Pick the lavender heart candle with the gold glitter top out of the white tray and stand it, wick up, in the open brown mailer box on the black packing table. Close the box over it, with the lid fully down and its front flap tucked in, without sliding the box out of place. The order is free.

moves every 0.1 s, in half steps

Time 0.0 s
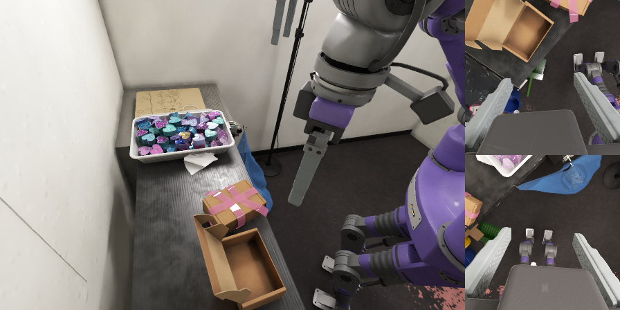C543 R538548421500600500553500585080e628523400 L532566308498600500551501586080e635496314

hold
L494504512500496502500
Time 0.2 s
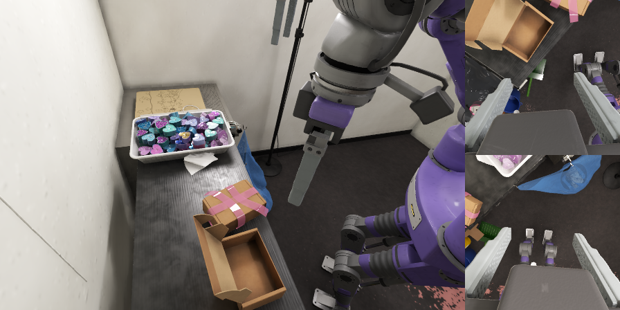C543 R538548421500600500553500585080e628523400 L532566308497600500551501586080e635496314

L483512532500492504494
L469522555500486506500
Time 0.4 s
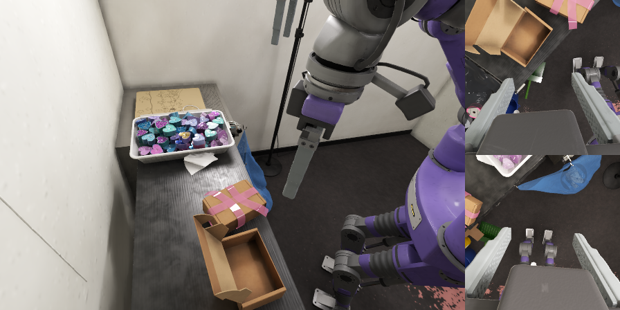C543 R538548421500600500553500585080e628523400 L529568313496600500547502588074e634496314

L460532573502480510497
L452538585502476512500
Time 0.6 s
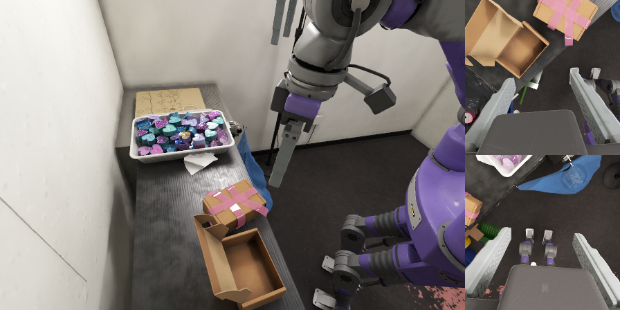C543 R538548421500600500553500585080e628523400 L524572321492600500539503592071e632496315

L446536589502476512496
L442534589502476512500
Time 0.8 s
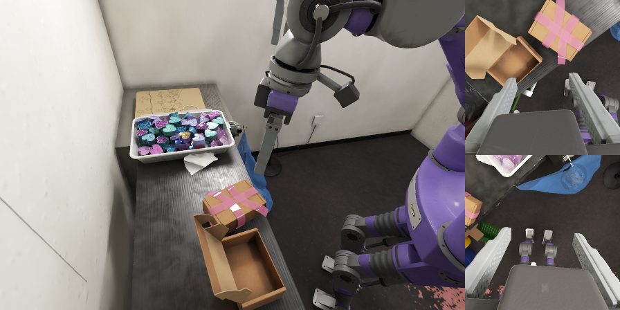C543 R538548421500600500553500585080e628523400 L518576331487599499531504595067e627497315

L442534587502476512496
L442534587502476512500
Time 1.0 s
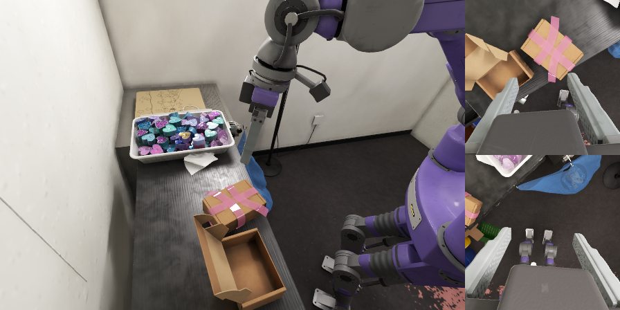C543 R538548421500600500553500585080e628523400 L512579341483599498521505598063e622499317

L444536589502474512496
L444538589502474514500
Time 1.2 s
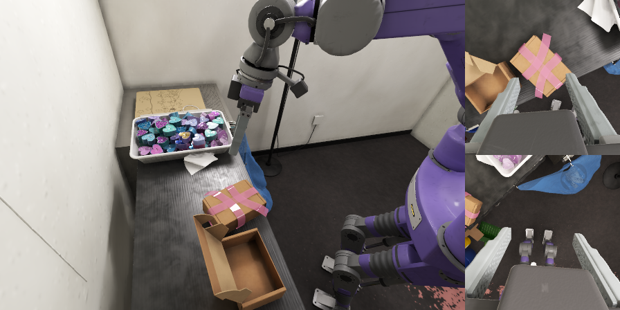C543 R538548421500600500553500585080e628523400 L505584351479598497511505599059e616501320

L444538589502476514496
L446538589502476512500
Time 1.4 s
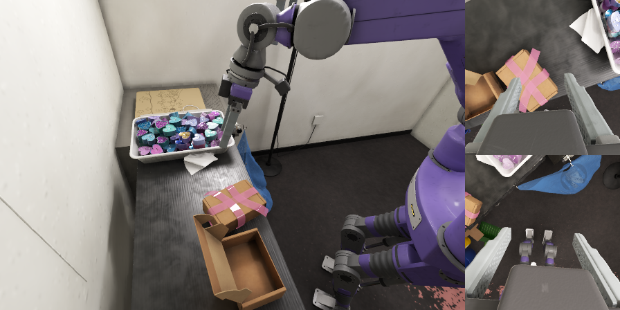C543 R538548421500600500553500585080e628523400 L499588361474596495501505600055e610504324

L446538589502476512497
L448540589502476512500
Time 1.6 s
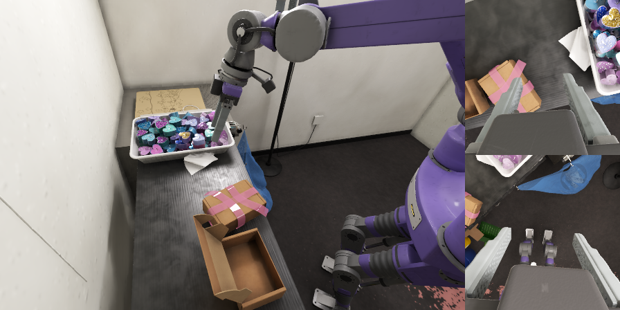C543 R538548421500600500553500585080e628523400 L493592371471595493492504600052e603509329

L450540589502476512496
L450538589502476512500
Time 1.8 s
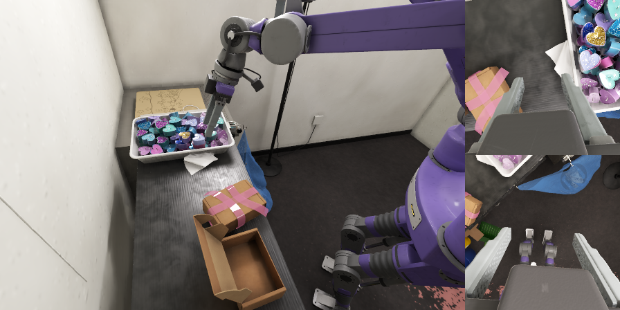C543 R538548421500600500553500585080e628523400 L487597381467594491482503598048e597514335

L446538589502478512500
L446542585500484510500
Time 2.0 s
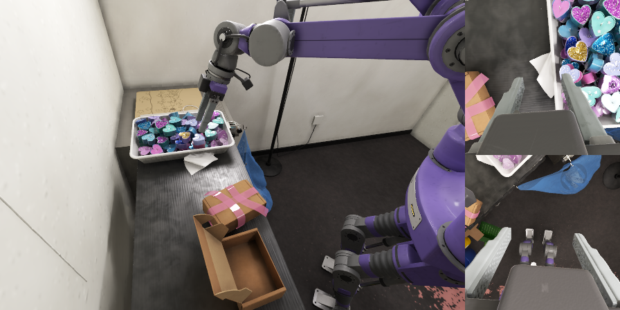C543 R538548421500600500553500585080e628523400 L481601391464593489474502597048e591522341

L452548579500488506500
L462544567
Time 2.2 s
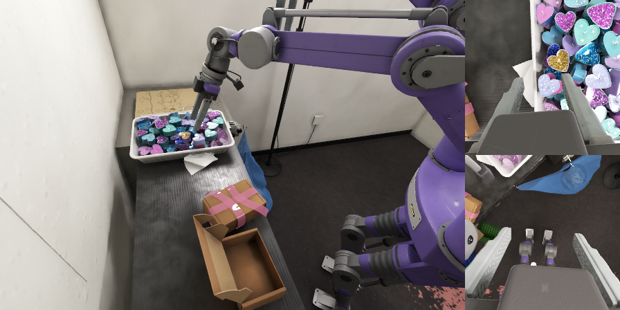C543 R538548421500600500553500585080e628523400 L476607400463592487470502595048e585533347

L473534549502498502500
L485520530
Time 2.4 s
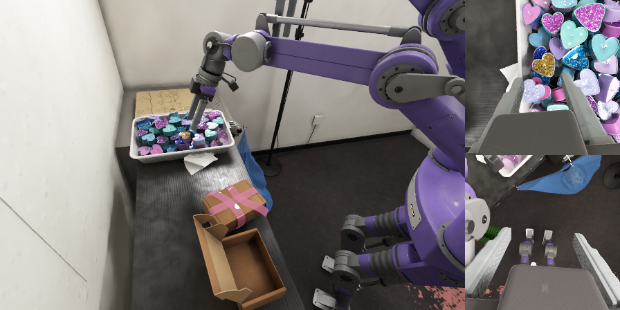C543 R538548421500600500553500585080e628523400 L474610404463592487470501595048e582541351

hold
hold
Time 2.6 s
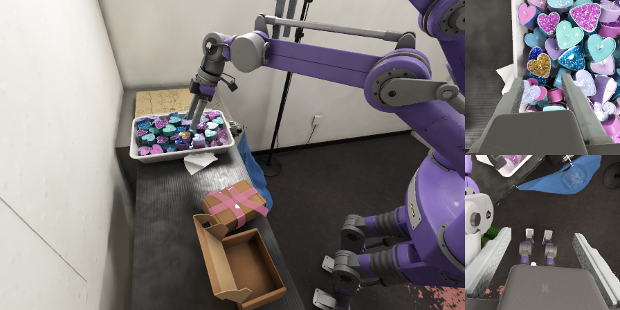C543 R538548421500600500553500585080e628523400 L474610405463592487470501595048e581544352

hold
hold
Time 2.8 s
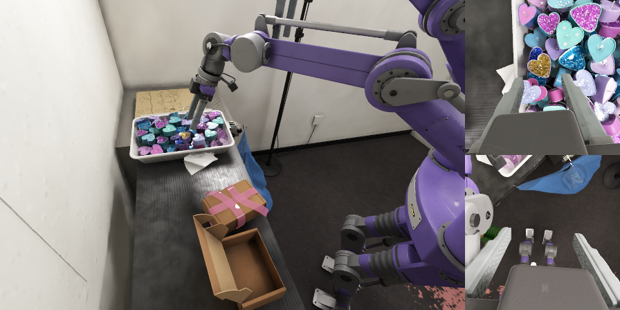C543 R538548421500600500553500585080e628523400 L474610405463592487470501595048e581543352

L492514496
L484530494
